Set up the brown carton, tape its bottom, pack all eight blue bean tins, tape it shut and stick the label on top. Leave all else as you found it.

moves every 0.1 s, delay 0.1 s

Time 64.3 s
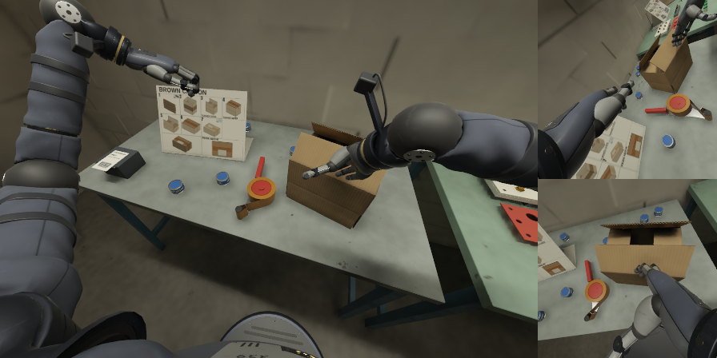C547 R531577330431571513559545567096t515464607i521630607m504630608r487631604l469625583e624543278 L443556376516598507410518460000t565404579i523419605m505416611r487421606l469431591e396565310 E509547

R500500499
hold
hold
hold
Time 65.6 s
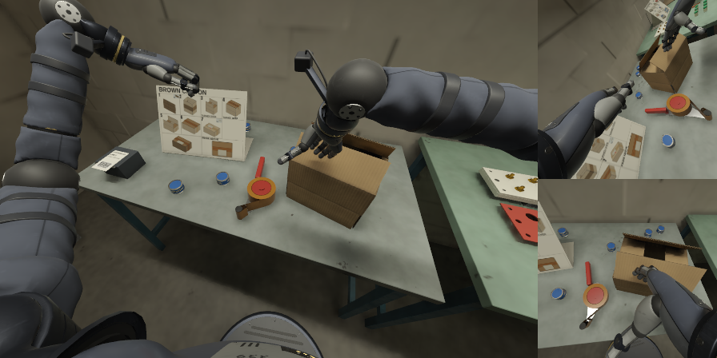C547 R517573343454588506564529571096t515469611i521623612m504625613r487625610l470621588e596530299 L443556376516598507410518460000t565404579i523419605m505416611r487421606l469431591e397565310 E509547

R469489528499495482500t500502501i500499501m500498500
R468489528500496482500t500506503i500497502m500498501
R468493527500496482500t500509505i500495503m500497501
R469502527500495482500t500506504m500498501
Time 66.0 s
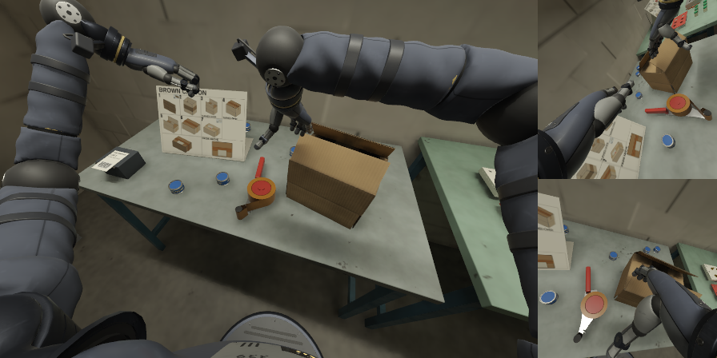C547 R506569354476597501565515575096t515473613i521621613m504622614r487625610l470621588e576524304 L443556376516598507410518460000t565404579i523419605m505416611r487421606l469431591e396565310 E509547

R474516523500496485500t500492496i500505498m500503499
R484535514500497491500t500490495i500506497
R494549507501499496500e489533510
R499555504e499545512
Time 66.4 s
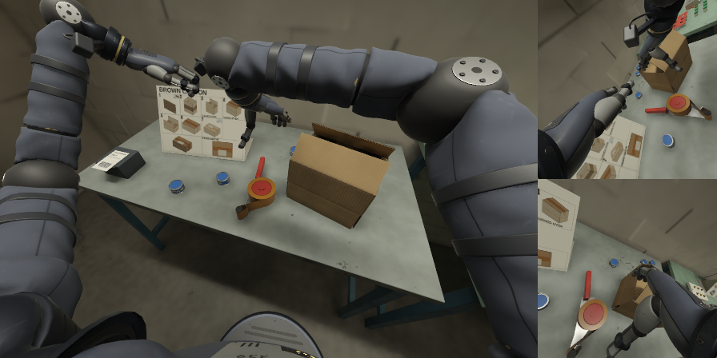C547 R496576363497600499562502578096t515472613i521622613m504623614r487625610l470621588e555527307 L443556376516598507410518460000t565404579i523419605m505416611r487421606l469431591e397565310 E509547

R499555503501500500500e501544509
R498555502500499499500e499542506
R497550501e497541504
R498539500501500499500e498535502
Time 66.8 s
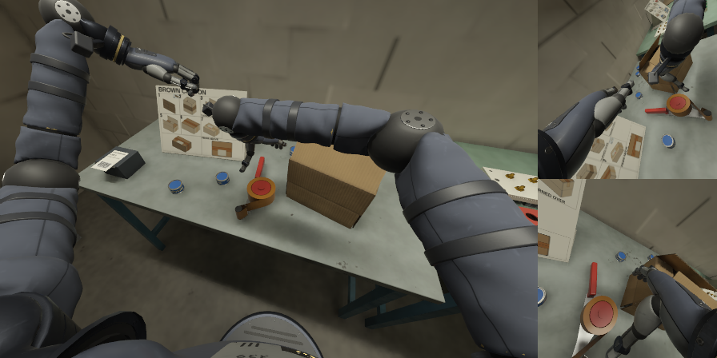C547 R495599364499600500562501579096t515469612i521624612m504624613r487625610l470621588e553544311 L443556376516598507410518460000t565404579i523419605m505416611r487421606l469431591e396565310 E509547

R499526500e498526500
R500512500
hold
hold
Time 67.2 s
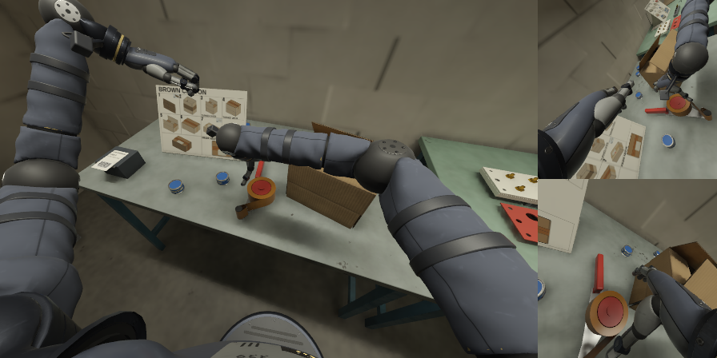C547 R495611365500600500562500579096t515469612i521624612m504624613r487625610l470621588e553556311 L443555376516598507410518460000t565404579i523419605m505416611r487421606l469431591e396565310 E509547

hold
R500509500
R499520499e498517499
R497530498e495525498
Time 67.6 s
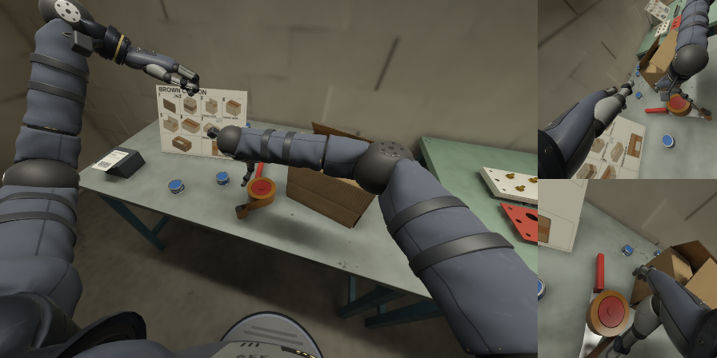C547 R495614365500600500562500579096t515469612i521624612m504624613r487625610l470621588e553556311 L443555376516598507410518460000t565404579i523419605m505416611r487421606l469431591e397565310 E509547

R497534499e494526497
R498532499e496526496
R499527499e498525495
R500525499
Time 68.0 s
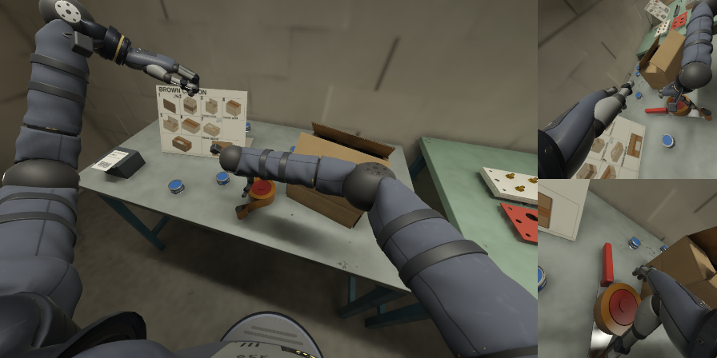C547 R494627364500600500562500579096t515469612i521624612m504624613r487625610l470621588e551567310 L443556376516598507410518460000t565404579i523419605m505416611r487421606l469431591e397565310 E509547

R501523500
R500514500
hold
hold
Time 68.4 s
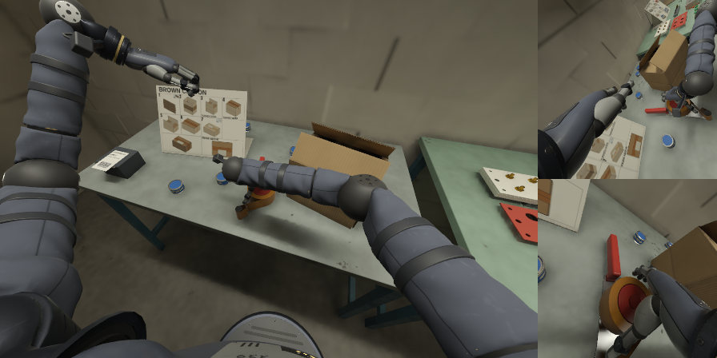C547 R493635364500600500562500579096t515469612i521624612m504624613r487625610l470621588e550574308 L443556376516598507410518460000t565404579i523419605m505416611r487421606l469431591e397565310 E509547

Rt500505503i500496503m500497503r500495504l501496504
Rt500510507i500488509m500489509r500487509l502489510
R501500500t500512507i500488508m500488508r500487509l501489510
Ri500487508m500487508r500487508l501489509
Ri500486506m500487505r500487504l500490507
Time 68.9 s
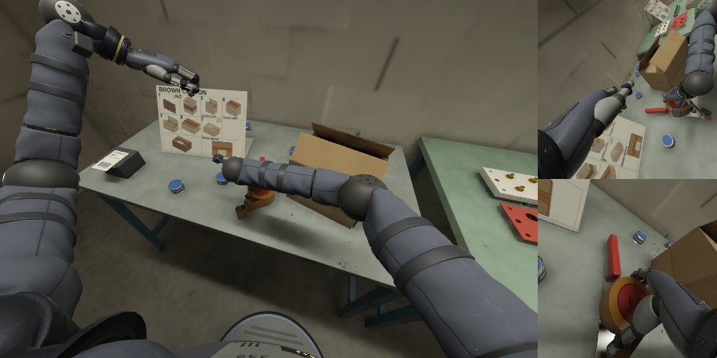C547 R494635364500600500562500579096t515477618i521614620m504615621r487615617l472612597e550574308 L443556376516598507410518460000t565404579i523419605m505416611r487421606l469431591e397565310 E509547

Rt500503501i500499500m500488503r500487502l500488507
Rt500498499m500489501r500489501l500490505
Rt500491495i500504498m500499500r500492500l500495502
Rt500510503i500491504m500497501r500501500l500502499
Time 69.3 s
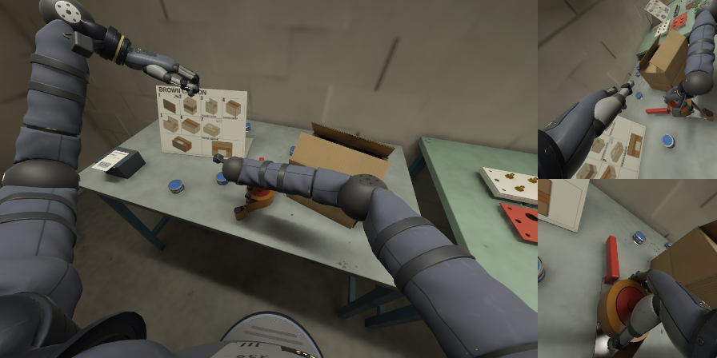C547 R494635364500600501562500579096t515482620i521609622m504602625r487600621l472598605e550574308 L443556376516598507410518460000t565404579i523419605m505416611r487421606l469431591e396565310 E509547

Rt501529507i499481506m500493501
Rt502542508i499475506m500488501
Rt501536506i499480504r501494501
Rt501535505m501485500r501490501
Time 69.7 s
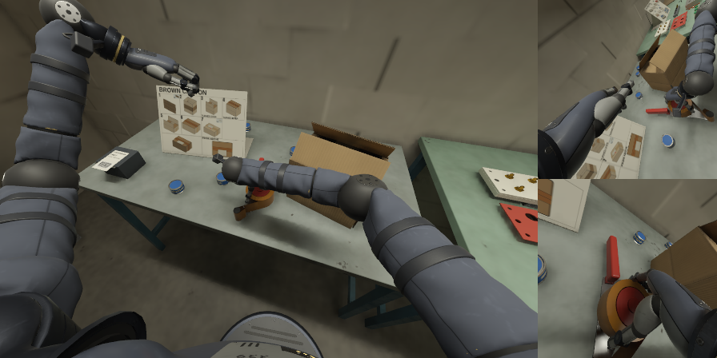C547 R493635364500600500561500579096t515483620i521604625m504602626r487601621l472600604e550574308 L443556376516598507410518460000t565404579i523419605m505416611r487421606l469431591e397565310 E509547

Rt501534504i499479504m501484500
Rt500533503i499477504m501483500
R501500501
R501491501t497532502
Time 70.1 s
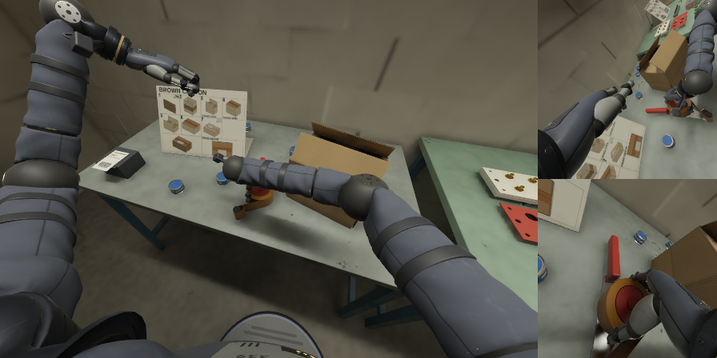C547 R493634364499600499561501579096t517487623i522606624m504605625r487601621l472600604e550574309 L443556376516598507410518460000t565404579i523419605m505416611r487421606l469431591e396565310 E509547

R501480501
R500464501
R499452500t494531502m501481501r501489502
R499446499e502471505
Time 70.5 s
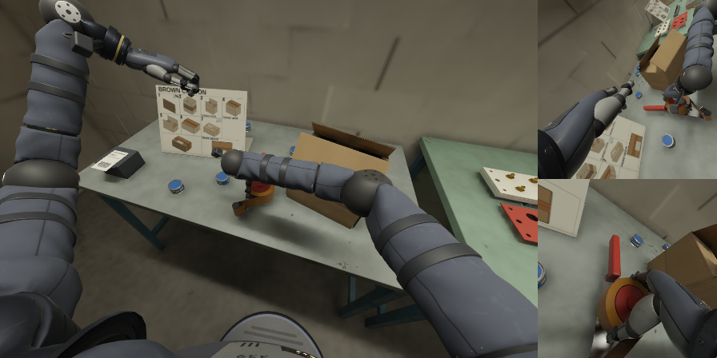C547 R494627364500600500562500579096t519488623i522606623m503605625r487602621l472600604e551570309 L443556376516598507410518460000t565404579i523419605m505416611r487421606l469431591e397565310 E509547

R500446499t493530502e503469504
R500446500e502460503
R500446500t492530502m502480501e500455501
R501445500e498454499
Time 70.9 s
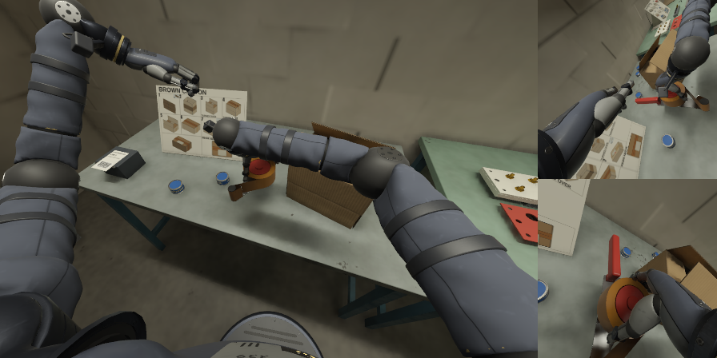C547 R494604364500600500562500579096t517488623i522606623m503605625r487602621l472600604e552557311 L443556376516598507410518460000t565404579i523419605m505416611r487421606l469431591e397565310 E509547

R501445499e497454496
R500445499t493529502i498475505e496456493
R500446499e494457491
R500446500e492462490
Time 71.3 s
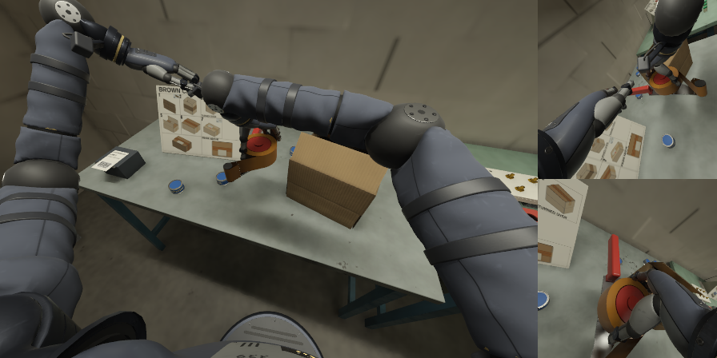C547 R494581364500600500562500579096t515488623i522606623m504606625r487603621l472600604e551537309 L443556376516598507410518460000t565404579i523419605m505416611r487421606l469431591e397565310 E509547

R500447500t494528502e492466488
R500457499e492471488
R501469499e494479491
R500483500e496490495
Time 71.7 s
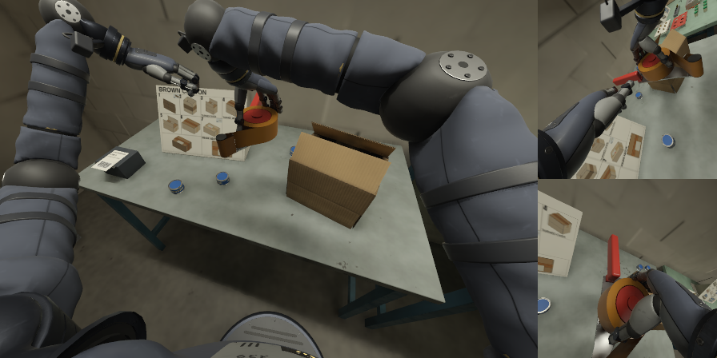C547 R494560364500600500562500579096t515488623i522607623m504606625r487603621l472600604e548522304 L443556376516598507410518460000t565404579i523419605m505416611r487421606l469431591e397565310 E509547

Rt495527502i498474505e498497499
hold
R501499499
R501498499
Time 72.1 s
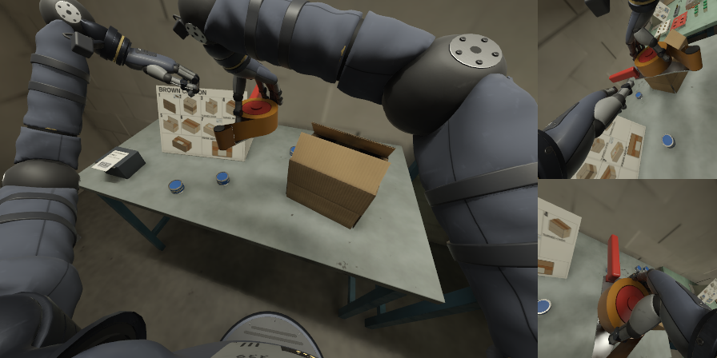C547 R493556364500600500562500579096t515488623i522607623m504606625r487603621l472600604e547520303 L443556376516598507410518460000t565404579i523419605m505416611r487421606l469431591e397565310 E509547

hold
hold
Rt496526502i498473505m501479501
R500498499
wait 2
R501496499 L500498499
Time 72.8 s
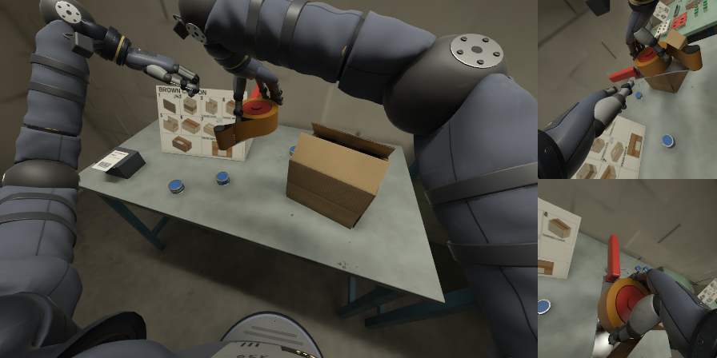C547 R494556364500600500562500579096t515488623i522606624m504605625r487603621l472600604e547520303 L443556376516598507410518460000t565404579i523419605m505416611r487421606l469431591e396565310 E509547

R501492499e499492499 L500493499e500494500
R500485499t497526502r502487502e499485499 L501486499e500487500
R500478499e499480500 L501480499e501481501
R500474499e499477499 L500475499e501477501
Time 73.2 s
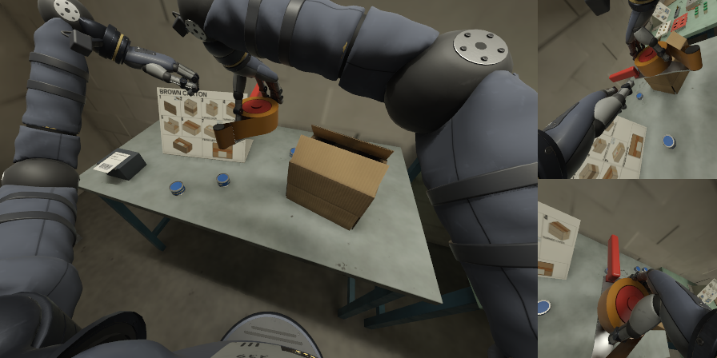C547 R494555364500600500562500579096t516488623i522606624m504605625r488602621l472600604e547520303 L443555376516598507410518460000t565404579i523419605m505416611r487421606l469431591e397566310 E509547

R501473499e498477499 L500474499e501476501
R501477499e499479499 L500478499e500479501
R500481499e500482500 L501482500e500482500
R500480500e499481500 L500481500e500482500
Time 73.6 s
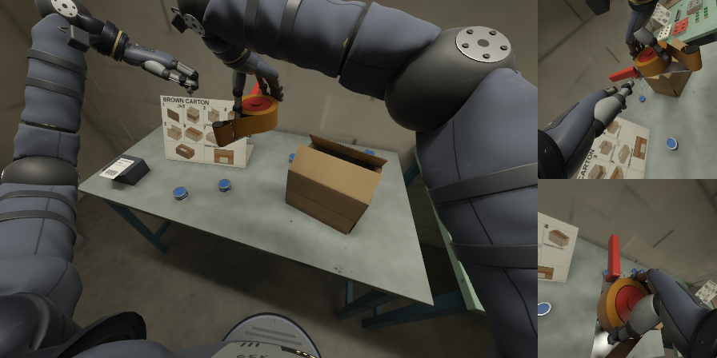C547 R494554364500600500562500579096t516488623i522606624m504605625r488602622l472600604e547520303 L443554376516598507410518460000t565404579i523419605m505416611r487421606l469431591e397565311 E509547

R500480500e499481500 L500481499e500482500
R501479499e500481500 L500481499e500482500
R500481499e500481500 L500482499e500482500
R500479499e500480500 L501480499e500481500
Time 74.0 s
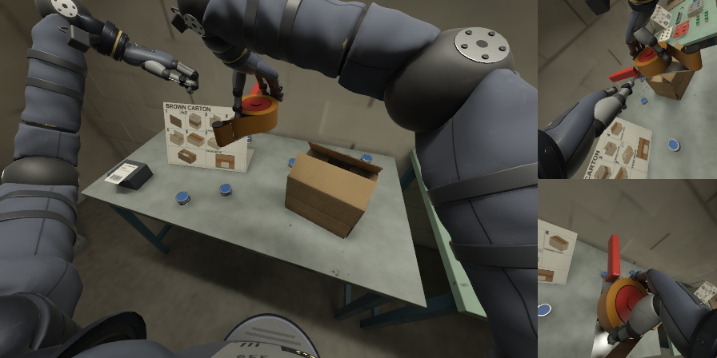C547 R494554364500600500562500579096t516488623i522606624m504605625r488602622l472600604e547520303 L443554376516598507410518460000t565404579i523419605m505416611r487421606l469431591e397565311 E509547

R500479499e500480500 L501480499e500480500
R501479499e500480500 L500481499e500480500
R501480499e500481500 L500481499e499481499
R500482499e500482500 L500483499e499483499
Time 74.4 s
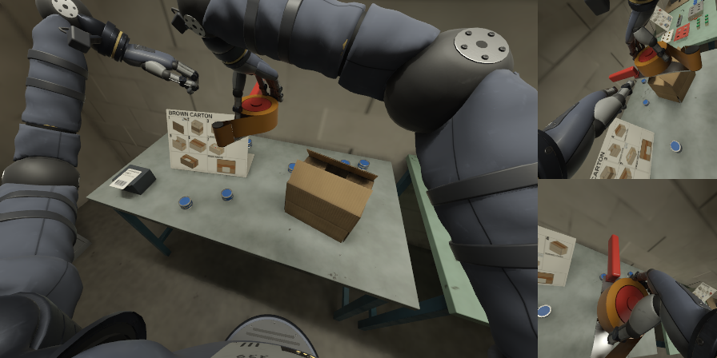C547 R494554364500600500562500579096t516488623i522606624m504605625r488602622l472600604e547520303 L443554376516598507410518460000t565404579i523419605m505416611r487421606l469431591e397565311 E509547

R500487499e501484501 L500488499e499486498
Rt495527502m502480501r501489502e501491501 L500494500e500493497
L500498500
hold
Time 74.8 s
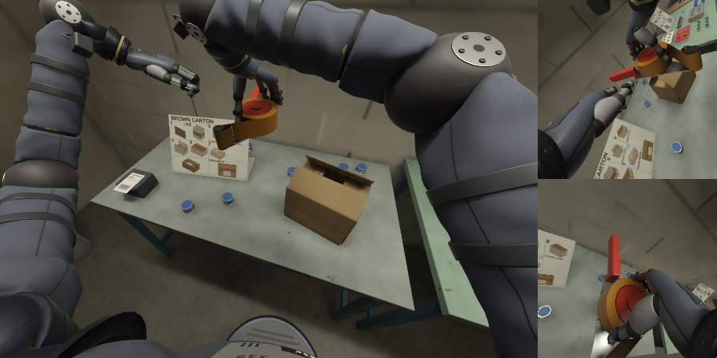C547 R494556364500600500562500579096t516488623i522606624m504605626r488602622l472600604e547520303 L443556376516598507410518460000t565404579i523419605m505416611r487421606l469431591e396565310 E509547

hold
hold
R500497499 B500500499
B500500491
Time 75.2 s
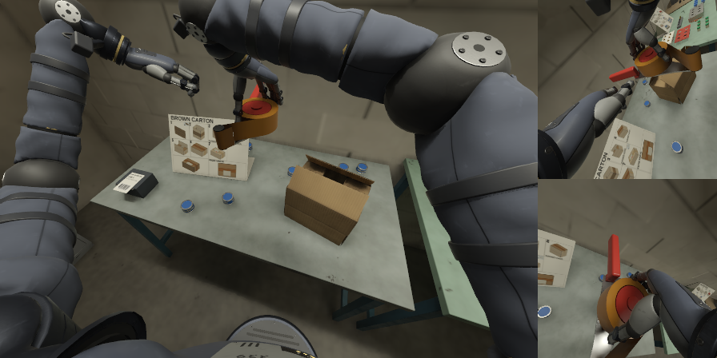C547 R494556364500600500562500579096t516488623i522606624m504605626r488602622l472600604e547520303 L443556376516598507410518460000t565404579i523419605m505416611r487421606l469431591e397565310 E509547

B501500476
R503498500 L503500500 B502500459
B503500445
B503500436
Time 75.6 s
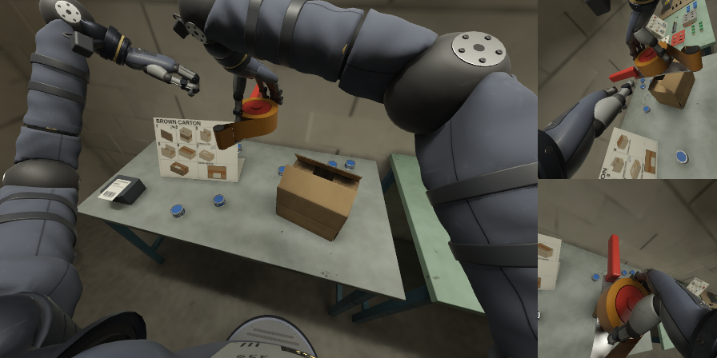C547 R494556364500600500562500579096t516488623i522606624m504605626r488602622l472600604e547520304 L443556376516598507410518460000t565404579i523419605m505416611r487421606l469431591e396565308 E509547

R504498499 L504499500 B503500432
Rt496528502i497472505r501490502 B503500433
B503500439
B503500450
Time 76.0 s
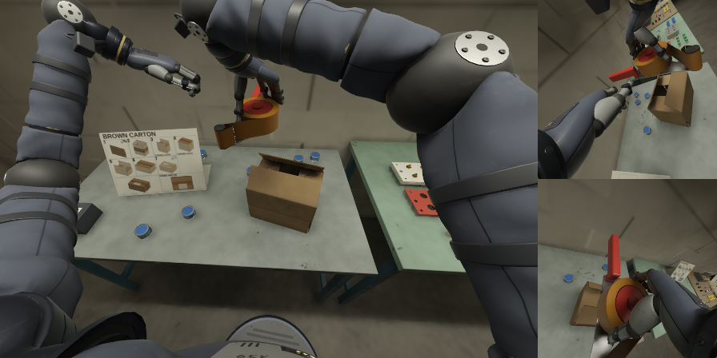C547 R494556364500600500562500579096t516488623i522607623m504605626r488602622l472600604e546520304 L443556376516598507410517460000t565404579i523419605m505416611r487421606l469431591e394565307 E509547

R498498499 B502500463
L498499499 B501500480
L497499498
R496498498 L496499497
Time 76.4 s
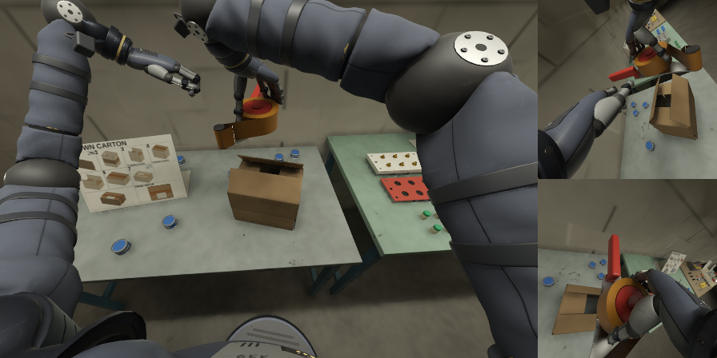C547 R494556364499600500562500579096t516488623i521607623m504605626r488602622l472600604e547520303 L443556376516599507410517460000t565404579i523419605m505416611r487421606l469431591e396565310 E509547

hold
hold
hold
hold
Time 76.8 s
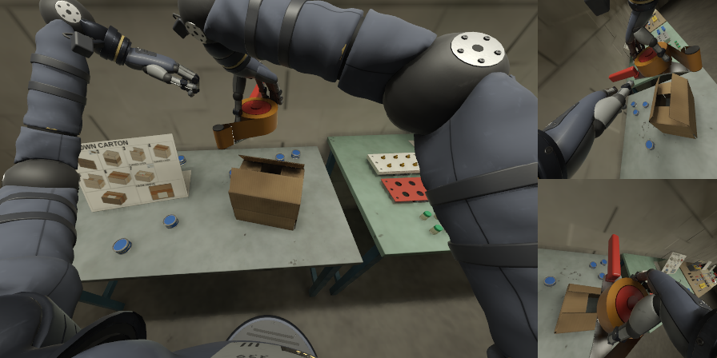C547 R494556364500600500562500579096t516488623i521607623m504605626r488602622l472600604e548520303 L443556376516598507410518460000t565404579i523419605m505416611r487421606l469431591e397565310 E509547

hold
hold
hold
hold
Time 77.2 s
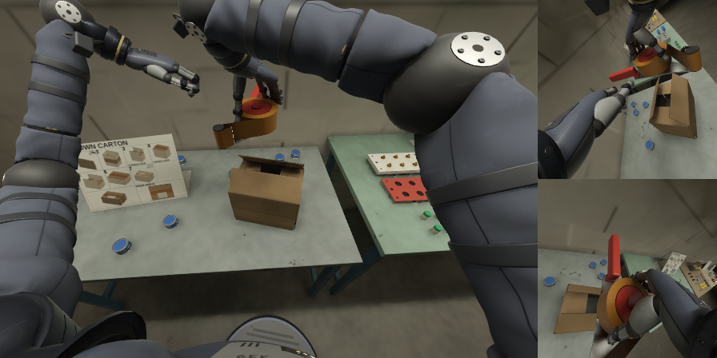C547 R494556364500600500562500579096t516488623i521607623m504605626r488602622l472600604e547520303 L443556376516598507410518460000t565404579i523419605m505416611r487421606l469431591e397565310 E509547

R509502500506497495500 L500503504502499504500
R517505500512494491500 L500508509504499508500
R521507500514493489500 L500512514507499512500
R521507500514494489500 L500515518509498515500
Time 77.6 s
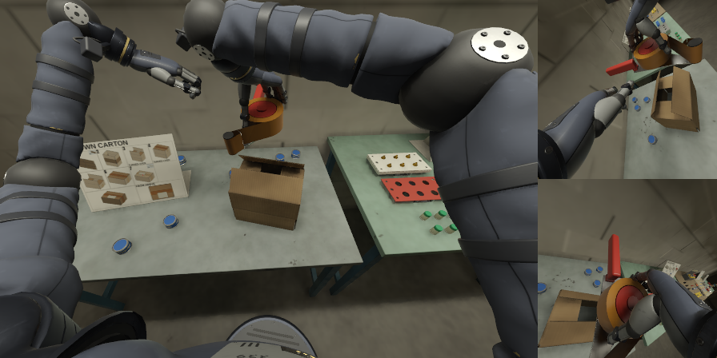C547 R498558365508599512556486581096t516488623i521607623m504605626r488602622l472600604e552519303 L442558379508599511409512459000t565404579i523419605m505416611r487421606l469431591e397565310 E509547

R520508500514494489500e522503502 L498516520509497516500
R519508500514493489500e523511505 L497516520509498516500
R519508501514493489500e522509503 L496514520510499517500
R520508501515494489500 L497512519510500517500
